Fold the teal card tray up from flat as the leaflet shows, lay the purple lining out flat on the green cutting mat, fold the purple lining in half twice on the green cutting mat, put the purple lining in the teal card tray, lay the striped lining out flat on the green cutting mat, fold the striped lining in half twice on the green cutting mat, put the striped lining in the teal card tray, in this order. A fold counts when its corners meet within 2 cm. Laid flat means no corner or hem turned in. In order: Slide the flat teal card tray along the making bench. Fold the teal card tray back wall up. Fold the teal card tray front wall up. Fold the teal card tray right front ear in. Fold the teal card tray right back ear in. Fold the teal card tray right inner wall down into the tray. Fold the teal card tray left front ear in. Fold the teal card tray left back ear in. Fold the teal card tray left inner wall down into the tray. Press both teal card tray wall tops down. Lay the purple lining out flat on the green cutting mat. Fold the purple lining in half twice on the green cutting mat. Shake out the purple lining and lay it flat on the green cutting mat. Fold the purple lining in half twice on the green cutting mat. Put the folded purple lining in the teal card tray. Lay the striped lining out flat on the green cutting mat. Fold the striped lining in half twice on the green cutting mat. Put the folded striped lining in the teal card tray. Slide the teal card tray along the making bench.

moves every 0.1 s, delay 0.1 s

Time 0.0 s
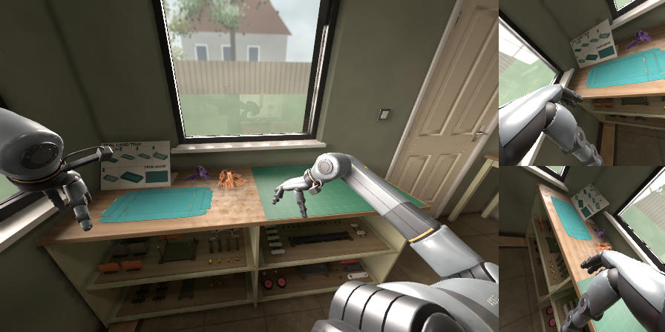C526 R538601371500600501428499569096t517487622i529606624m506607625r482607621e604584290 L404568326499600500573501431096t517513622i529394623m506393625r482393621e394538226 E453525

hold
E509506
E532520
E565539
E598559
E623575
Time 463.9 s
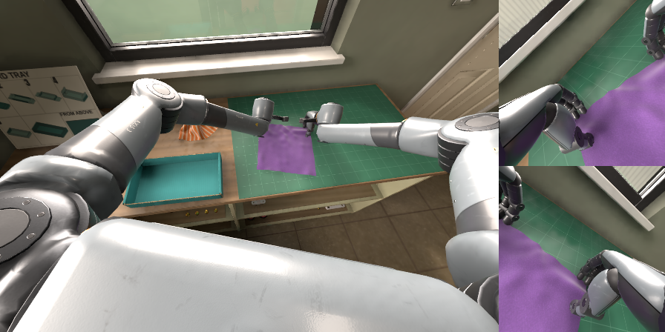C560 R571654386500600501511499599038t516519624i526574625m506573624r485573621e598559292 L520654393499600502490502401037t517480624i526426625m506427624r485427621e450565322 E510560

Rt500504500m500495500r500495500 Lt500496500i499506500m500504500r500505500
Rt501505500i499494500m500495500r500495500 Lt500496500i499506500m500504500r500505500
Rt501505500i499494500m500495500r500495500 Lt500495500i499506500m500504501r500505500
Rt501505500i499494500m500495500r500495500 Lt500495500i499506500m500504501r500505500
Rt500506500i499494500m500495500r500495500 Lt500495500i499506500m500505500r500505500
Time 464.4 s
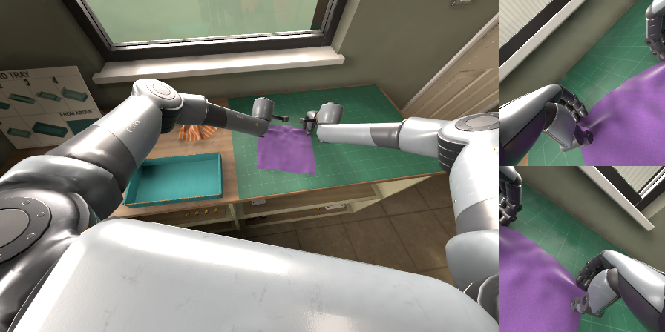C560 R571654386500600501511499599025t517523624i525565625m506565624r486565621e598559292 L520654393499600502490502401026t517476624i525434625m506433625r486435621e450565323 E510560

Rt500506500i499494500m500495500r500495500 Lt500495500i499507500m500506500r500505500
Rt500506500i499494500m500495500r500495500 Lt500494500i499507500m500506500r500505500
Rt500506500i499493500m500495500r500495500 L500504499t500494500i499507500m500506500r500505500
R501504499t500506499i499493499m500495500r500495500 L500504499499500500500t500494499i499508499m500506499r500505500
Rt500507499i499493499m500495500r500495500 Lt500494500i499508499m500506500r500505500
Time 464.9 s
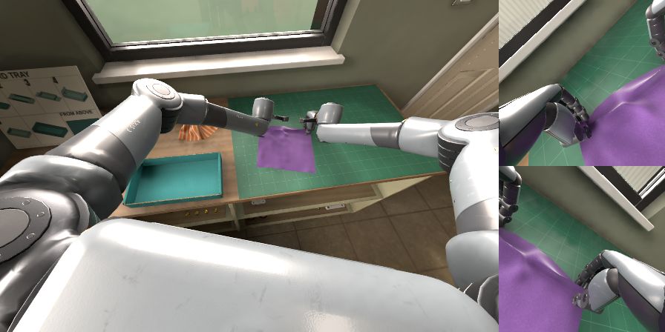C560 R571654387500600501511499599010t517530624i524556625m506557625r487557621e598559292 L520653393499600502490502401010t517468624i524442626m506441625r486443621e450565323 E510560

Rt500506500i499494499m500495500r500495500 Lt500494500i499508499m500505500r500505500
Ri500495499m500495500r500495500 Li500504499m500505500r500505500
Rt500501500i500495499m500495500r500495500 Lt500492500i500502499m500506500r500505500
Rt501504499i500498500m500499500r500495500 Lt501497499m500506499r500505500
R501504501t501508498i500496499m500499499 Lt501493498i500504499m500502499
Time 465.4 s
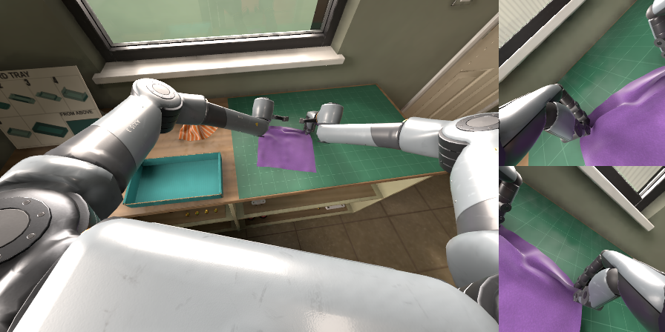C560 R571654386500600501511499599000t516534624i524551625m506550625r487550621e599559292 L520653393499600501490501401000t516464625i524451624m506448626r487450621e450565323 E510560

Rt501512497i500494498m500498499 Lt501488496i500505498m500504498
Rt501513496i499493497m500498498 Lt501484496i499506498m500504498
hold
Rm500498499
hold
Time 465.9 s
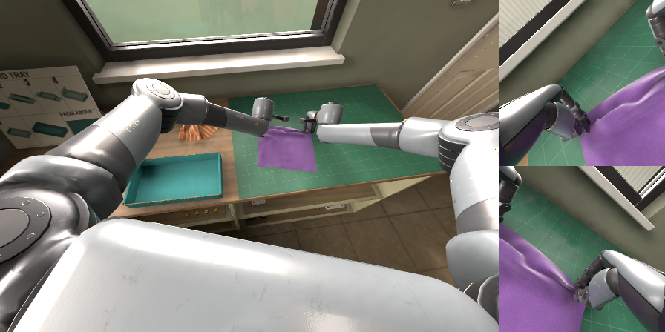C560 R571654386500600501511499599000t516536624i524551625m506550624r487547621e598559292 L520653393499600501490501401000t516461624i523454624m506448625r487453621e450565323 E510560

hold
R501503500t502515495i499490496m500497498 L500503500t502484494i499507497m500506497
R501501500t502516495 L500501500t502483494
R500499500 L500499500
R500497500 L500497500
R500494500 L500495500
R500493499501500499500 L500493499501500499500t502484494
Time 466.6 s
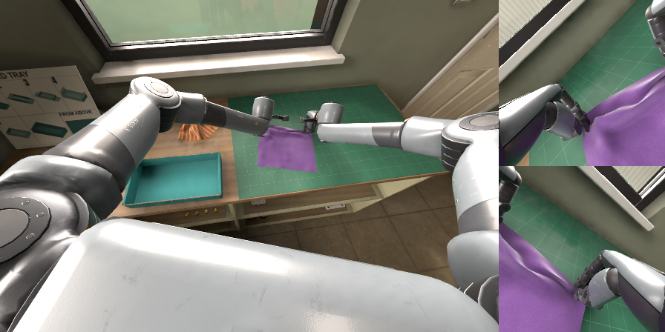C560 R570653386500600501511499599000t516537624i524551625m506550624r487547621e599558291 L520653392499600501490501401000t516460624i523454624m506448625r487453621e450564322 E510560

R500493498 L499493498
R499494497502500500500 L499493498502500500500
R499493498 L500494498502500500500
R500494497502500500500 L500494498502500500500
R500494498 L500494498
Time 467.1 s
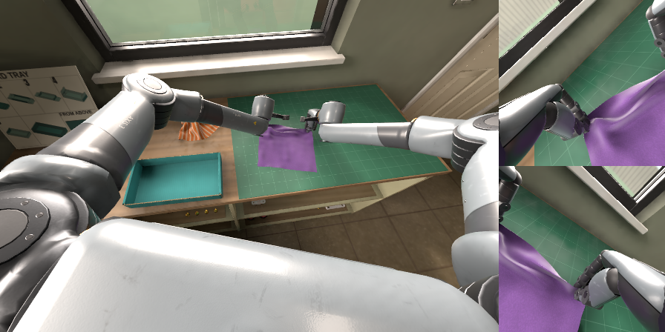C560 R570649385501600504511496599000t516537624i524551625m506550624r487547621e601556289 L519649391499600504490504401000t517460624i523454624m506448625r487453621e447563323 E510560

R500496497501499500500 L500495497501499500500
R499496499 L500496498501499500500
R499497499501500500500 L500496498501500500500
hold
L499499500
